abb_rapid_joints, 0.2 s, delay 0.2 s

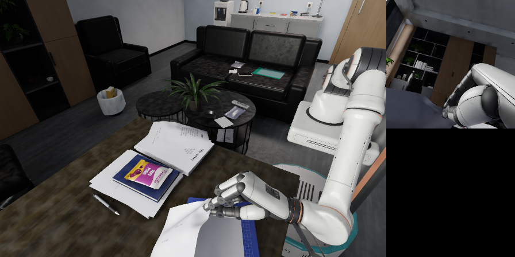R joints -93 57 81 112 -103 9, 300 725 908, 76 38 -53, 60 -11 79, 0, tips 21 58 177, 24 73 178, 9 64 89, -14 61 79, -31 59 72. Torso joints 470. Camera 173 1021 1416, 42 -68 -60, -86 -51 -1
MoveAbsJ [-92.8,57.5,81.0,111.7,-103.0,9.3], vmax, fine, tool0;
g_MoveTo 0.0;
Set_thumb [20.5,58.4,177.5];
Set_index [23.7,73.3,178.5];
Set_middle [9.1,64.1,88.9];
Set_ring [-14.1,61.2,79.3];
Set_little [-31.1,59.3,72.1];
Set_torso [469.7];

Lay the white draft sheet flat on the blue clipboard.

MoveAbsJ [-95.4,58.0,86.1,115.7,-104.0,14.3], vmax, fine, tool0;
Set_thumb [25.8,98.8,159.8];
Set_index [31.5,34.7,160.0];
Set_ring [-14.3,61.6,79.0];
Set_little [-30.5,59.3,72.1];
